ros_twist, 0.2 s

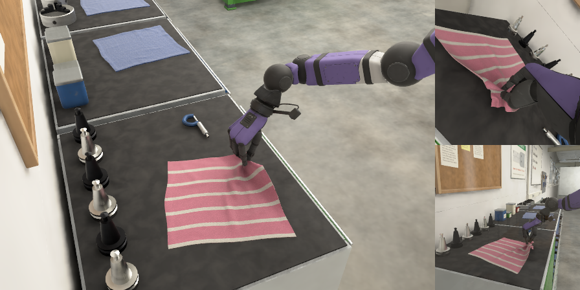R 431 -372 997, 0 0 -100, 97 26 0, 0, tips 19 47 121, 24 59 122, 4 48 123, -13 49 120, -27 51 106. Base. Camera 809 362 1738, -28 -71 -64, -92 38 -1

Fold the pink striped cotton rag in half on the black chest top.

twist: {linear: {x: 0.114, y: -0.034, z: 0.112}, angular: {x: 0.03, y: 0.02, z: -0.52}}
gripper: {position: 0.000}
thumb: {thumb_x: 0.000, thumb_y: 0.000, thumb_z: 0.000}
index: {index_x: 0.000, index_y: 0.000, index_z: 0.000}
middle: {middle_x: 0.000, middle_y: 0.000, middle_z: 0.000}
ring: {ring_x: 0.000, ring_y: 0.000, ring_z: 0.000}
little: {little_x: 0.000, little_y: 0.000, little_z: 0.000}
cmd_vel: {linear: {x: 0.000, y: 0.000}, angular: {z: 0.00}}
